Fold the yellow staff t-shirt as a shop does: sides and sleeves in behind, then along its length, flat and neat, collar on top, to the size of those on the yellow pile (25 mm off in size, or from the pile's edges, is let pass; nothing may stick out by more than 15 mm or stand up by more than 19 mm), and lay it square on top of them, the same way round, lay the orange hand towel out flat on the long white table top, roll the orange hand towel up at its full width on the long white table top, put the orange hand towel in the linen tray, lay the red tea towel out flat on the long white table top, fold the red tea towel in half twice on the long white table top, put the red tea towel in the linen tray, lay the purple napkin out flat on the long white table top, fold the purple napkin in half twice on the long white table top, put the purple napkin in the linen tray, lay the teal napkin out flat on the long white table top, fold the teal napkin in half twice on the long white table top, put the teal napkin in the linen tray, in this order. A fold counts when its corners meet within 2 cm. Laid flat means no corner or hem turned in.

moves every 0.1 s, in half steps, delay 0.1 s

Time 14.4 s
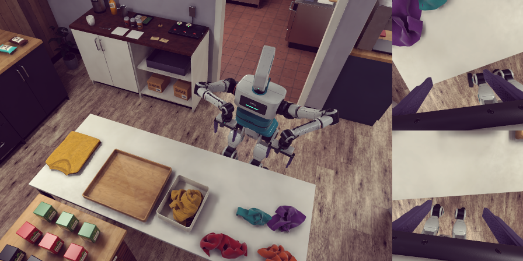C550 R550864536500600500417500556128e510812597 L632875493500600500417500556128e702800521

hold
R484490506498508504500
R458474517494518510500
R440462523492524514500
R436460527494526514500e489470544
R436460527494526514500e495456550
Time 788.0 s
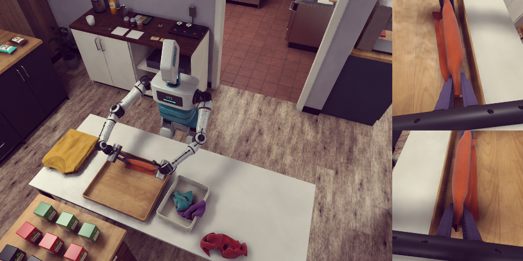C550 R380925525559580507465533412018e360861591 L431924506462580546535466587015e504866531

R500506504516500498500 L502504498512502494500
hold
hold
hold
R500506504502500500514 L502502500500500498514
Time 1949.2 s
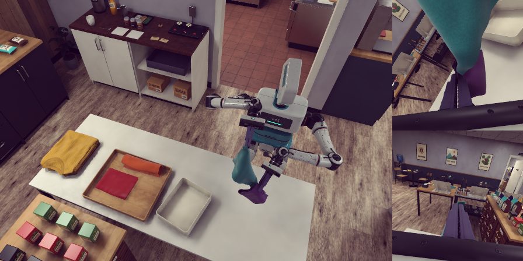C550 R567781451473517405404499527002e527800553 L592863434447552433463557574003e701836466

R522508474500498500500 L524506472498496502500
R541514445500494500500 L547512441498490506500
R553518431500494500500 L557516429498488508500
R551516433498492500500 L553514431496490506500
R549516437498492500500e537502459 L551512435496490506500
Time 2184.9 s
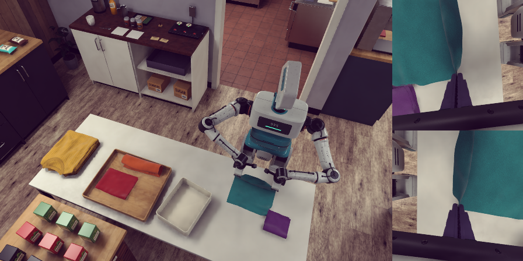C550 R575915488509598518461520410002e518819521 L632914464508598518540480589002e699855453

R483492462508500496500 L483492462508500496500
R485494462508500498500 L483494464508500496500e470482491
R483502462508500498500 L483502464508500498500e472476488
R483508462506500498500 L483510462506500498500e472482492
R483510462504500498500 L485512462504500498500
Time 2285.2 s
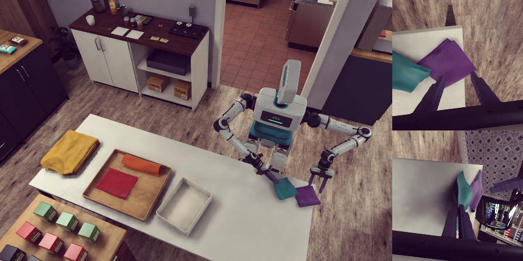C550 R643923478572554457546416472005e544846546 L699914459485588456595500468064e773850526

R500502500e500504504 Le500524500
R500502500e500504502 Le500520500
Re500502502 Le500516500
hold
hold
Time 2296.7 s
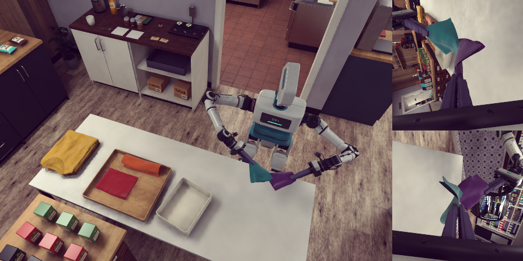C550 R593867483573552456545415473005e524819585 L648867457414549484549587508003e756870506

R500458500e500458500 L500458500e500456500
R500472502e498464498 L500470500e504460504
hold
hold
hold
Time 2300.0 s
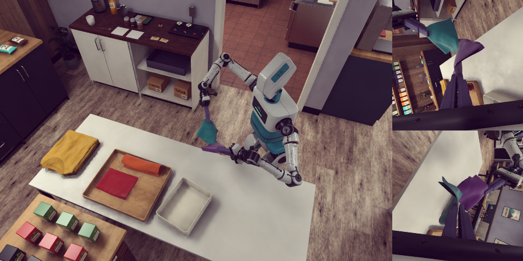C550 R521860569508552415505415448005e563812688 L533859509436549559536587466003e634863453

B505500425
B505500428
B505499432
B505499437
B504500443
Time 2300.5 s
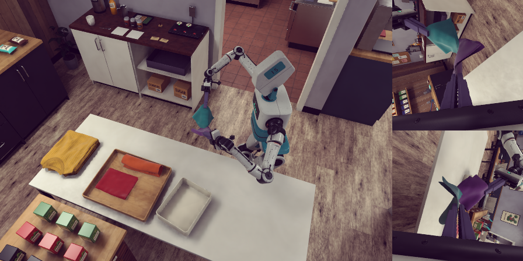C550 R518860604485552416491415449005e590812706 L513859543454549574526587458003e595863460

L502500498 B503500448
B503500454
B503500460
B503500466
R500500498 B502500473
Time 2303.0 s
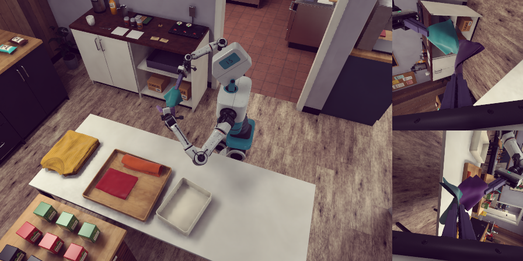C550 R454860651466552422479415452005e542812734 L436859592473549583515587453003e496862492

B571500500
B572500500
B573500500
B573500500
B572500500
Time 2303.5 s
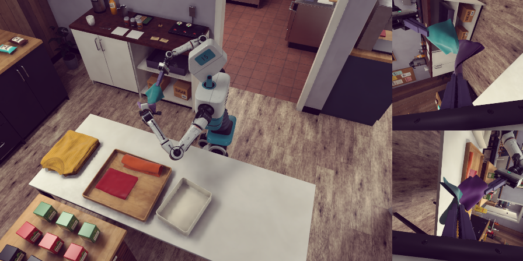C550 R416860661466552422479415452005e504812744 L397859603473549583515587453003e457862503

B570500500
B568500500
B566500500
B564500500
B561500500
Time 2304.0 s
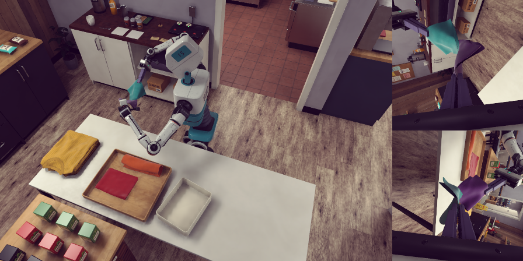C550 R379860671466552422479415452005e467812754 L360859612473549583515587453003e421862512

B557500500
B553500500
B549500499
B545500499
B540500500
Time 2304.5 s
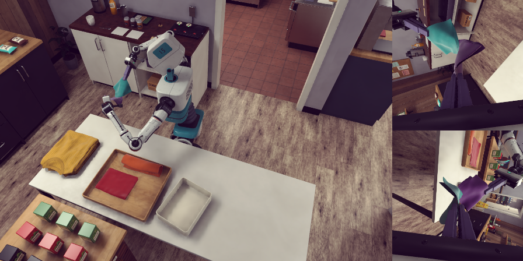C550 R350860679466552422479415452005e440812761 L331860620473549583515587453003e393862520

B534500501
B529500500
B524500500
B518500500
B512500500
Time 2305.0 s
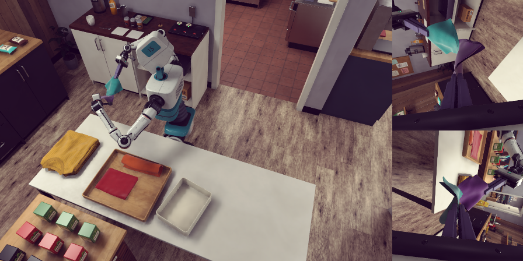C550 R334860683466552422479415452005e425812765 L315860625473549583515587453003e379863524

B506500500
B502500502
B501500506
B501500513
B501500521
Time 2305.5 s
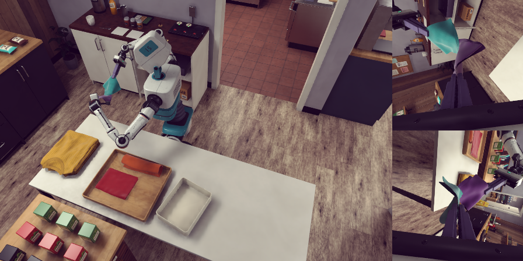C550 R331860682467552422480415452005e421812765 L313859624472549582516587453003e379862523

R500500498 B502500528
L500500498 B503500535
B503500541
L500500498 B503500547
R500500498 B504500553
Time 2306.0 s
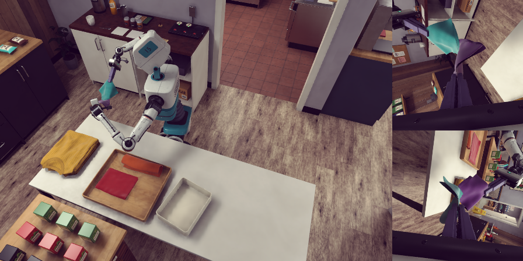C550 R326860667477552418486415450005e402812760 L315860606461549578521587456003e395862514

B504500559
B504500563
B504500567
R500498500 B505500571
L500500498 B505501575
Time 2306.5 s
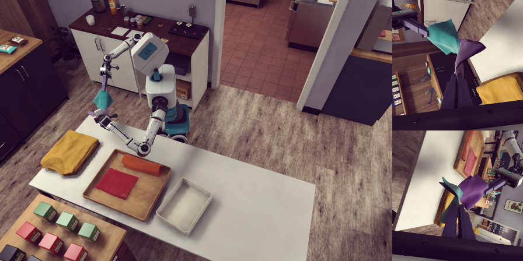C550 R320860637497552415499415448005e371812745 L325859576444549567531587462003e426862505

B505501578
B505500580
B506500582
R500500500 B506500583
B505501583
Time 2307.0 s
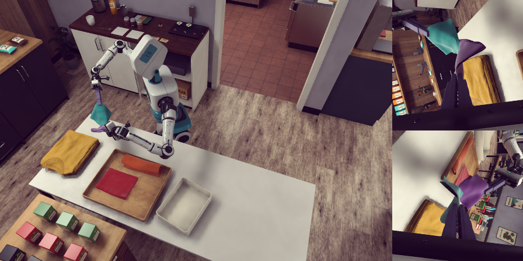C550 R324859598523552418514415450005e340812716 L347859541426549546541587473003e465862504

B505501582
B505500581
B505500580
L500500502500500498500 B505500578
B506500575
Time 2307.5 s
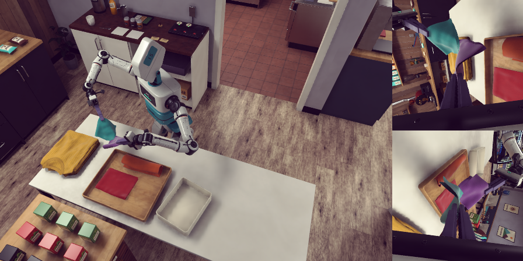C550 R341860561548552429529415457005e319812679 L380859514416549521548587487003e503862516

B505500571
L498500500 B504501567
R500500502 B504501563
B504500558
B504500553
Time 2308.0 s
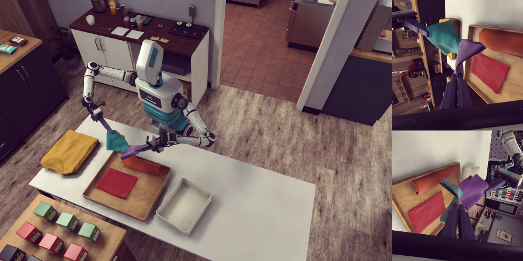C550 R362860536564553444540415466005e311812645 L412859501413550499550587500003e530862533

B503500547
B503500541
R498498502 B502500534
L498500500 B502500527
B501500521
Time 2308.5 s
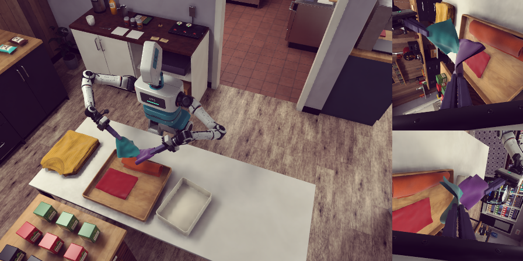C550 R378860524572552455545415472005e310812625 L433859497414550485549587508003e543862547

L498500500 B501500514
R498500500 B501500507
L498500500
L498500500
hold
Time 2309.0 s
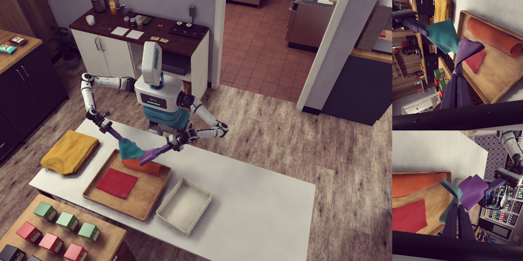C550 R382860521574552458545415474005e310812621 L437859496415550482549587510003e545862549

hold
hold
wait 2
R488512482498500502500 L490514482
R477524462 L477526464498500498500
R473530454498502502500 L471532454498502498500
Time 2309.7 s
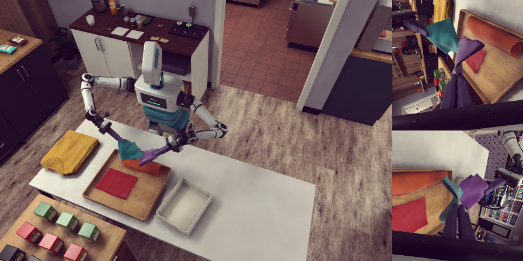C550 R379862517573553457546415475005e310814618 L435862493415550482549587509003e541865546

R473528454496502504500 L473530454
R475526456494502504500 L475528458498500498500
R475526458 L475528456496500498500
R473526456496502502500 L473530456496500498500
R473528456496502504500 L473530456
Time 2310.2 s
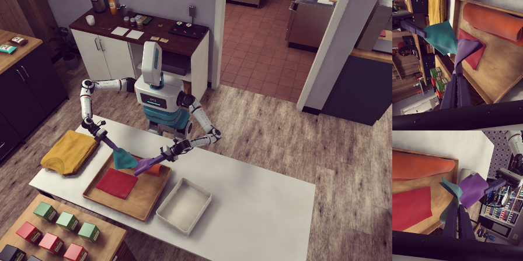C550 R372870505571553454548415477005e312820609 L428871481416551483551586507003e530870540

R473528456496502504500 L475530456498500498500
R473528456496502504500 L475530456498500498500
R473528454496502502500 L475530456496500498500
R475528458496502502500 L475530460
R484536472496502504500 L484536472496498498500
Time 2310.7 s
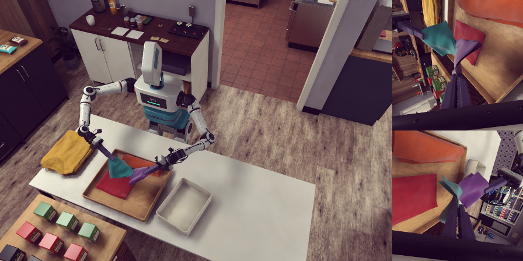C550 R365877493569554452550416479005e315827600 L420879469416552483552585505003e519872535

R492542486496502506500e506512488 L492542486496498496500
R496546492496502508500 L498546492496500496500
R496548494496502506500 L498548492498500494500
R496550494498502506500 L496548494498498494500
R494548494498502506500 L494548494496498496500
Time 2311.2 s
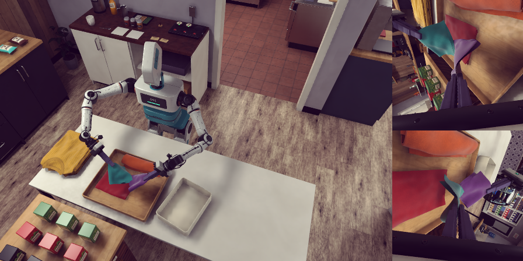C550 R363890491566556450555419481005e316832597 L419891466419555480556583502003e517876535

R496546494496500506500 L496550494496500496500e498510504
R496546492498500506500 L496546494496500494500
R496536492500502506500 L496534492
R498526494 L498524494498500496500
R498520492500500502500 L500520494498500494500
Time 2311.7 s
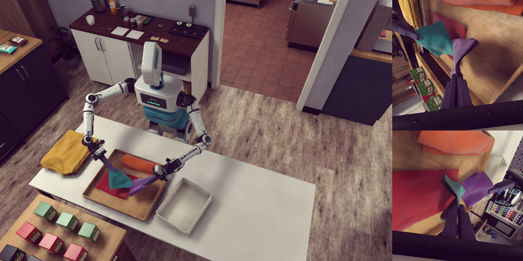C550 R362901489563559449559421482005e318837595 L418902464421557479559581500003e516878536

R496520492500500504500 L498520494
R496518492 L496520494500500496500
R496518494502502502500 L498520492498498494500
R498518492502502502500 L498518490
R498518492502500504500 L498516490498500496500
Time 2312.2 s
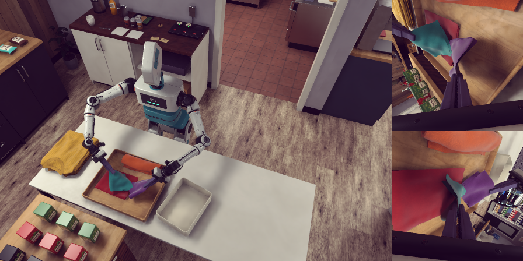C550 R361906487561560449560423480005e320839592 L417908462424561477562578499003e513879535

R496516490500500504500 L498516490498500496500
R494516490500502504500 L496516490498500496500
R494518490 L496516490498500496500
R496516492502500502500 L498516490498500496500
R498508494 L498510494500500496500
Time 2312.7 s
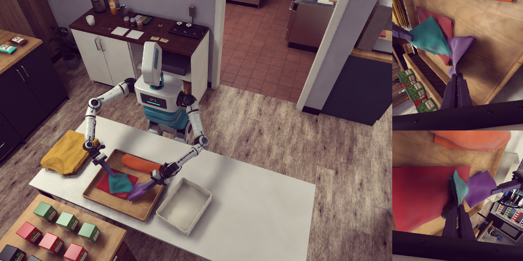C550 R360911484559563449562425480005e322842589 L416912459426563476565576497003e510879535

R500502498
hold
hold
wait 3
R498506500 L502508498
R496514500502500500500 L504514498498500496500
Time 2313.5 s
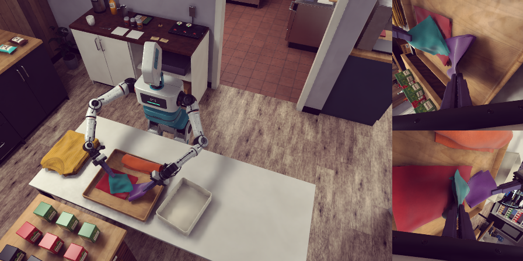C550 R360911484559563449563425479005e323843589 L416913459427564476566575497003e509879534

R496518500504500500500 L504516498
R496516500504500502500 L506516496498498496500
R494514502504500502500 L506518496498498496500
R494514500 L504518498498500494500
R496516500502500500500 L504518498500500494500
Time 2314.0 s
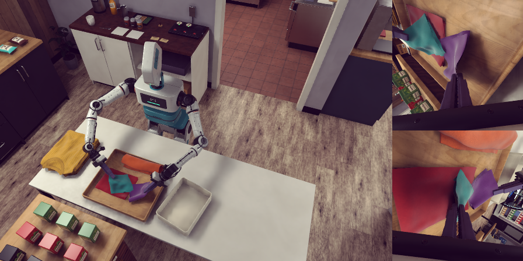C550 R358915484558565451563426477005e324845587 L417917458429566475569573496003e509880535

R496516500502500500500 L504518498500500496500
R496514500 L504518498500500496500
R496514500502502502500 L502518498500500494500
R496516502 L502518498500500494500
R498516502502500502500 L504518498500500496500
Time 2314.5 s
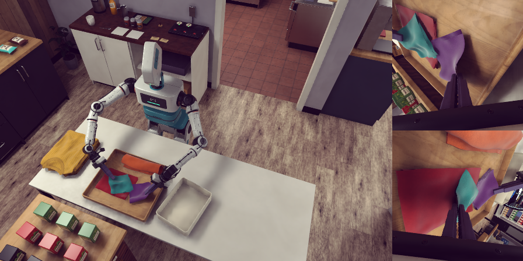C550 R357919484558566452563427475005e325847587 L418922458432569475572569496003e508880534

R498510500502500500500
L500504500
hold
hold
hold
R498500500 L502500502
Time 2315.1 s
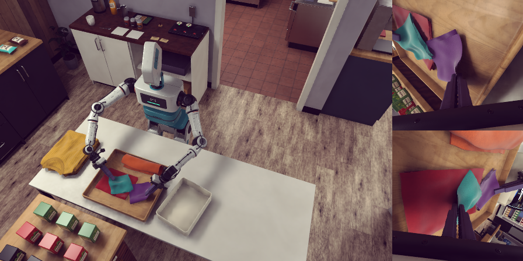C550 R357921484558567453563427475005e326848586 L419924457433570475573568496003e507880534

R494500502
R494502504 L504500502
R494502504
R494502504 L504500502
R494502502
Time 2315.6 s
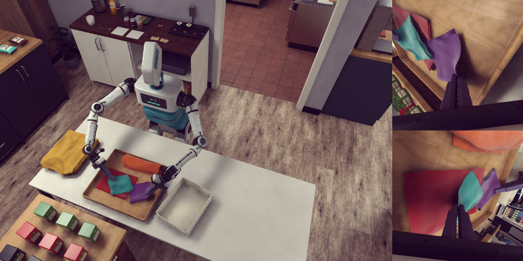C550 R356922485558567453563427475005e325848587 L419924458433570475573568496003e509881535

R496502502
hold
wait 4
L500498500
hold
hold
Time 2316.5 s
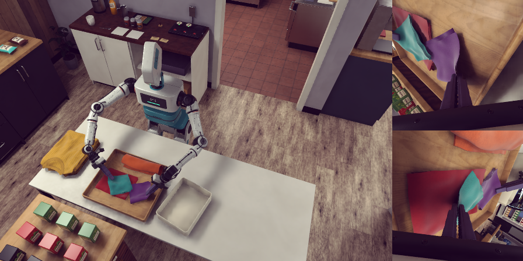C550 R355922485558567453563427475005e325849587 L420924458433570475573568496003e509881535

hold
L502500502
L504500504
L506500504
R498500500 L504500504
L504500504
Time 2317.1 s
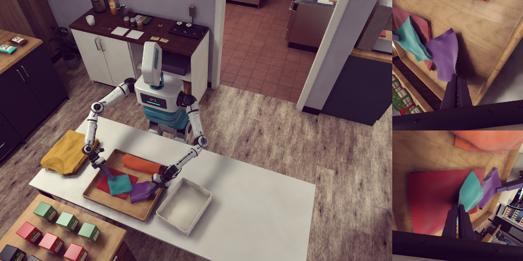C550 R355922485558567453563427475005e325849587 L420924459433570475573568496003e510881535

L504500504
hold
hold
R500500498 L500502500
hold
R500500500
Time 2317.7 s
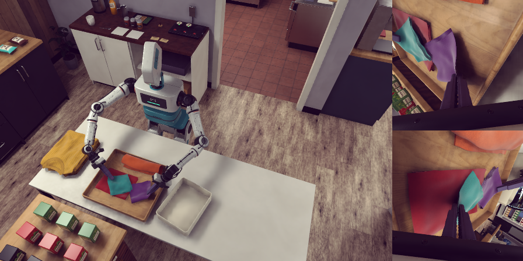C550 R355922485558567453563427475005e325849587 L421924459433570475573568496003e511881536

hold
hold
hold
R498500500
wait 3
R500500504500504500500 L502498504500496498500
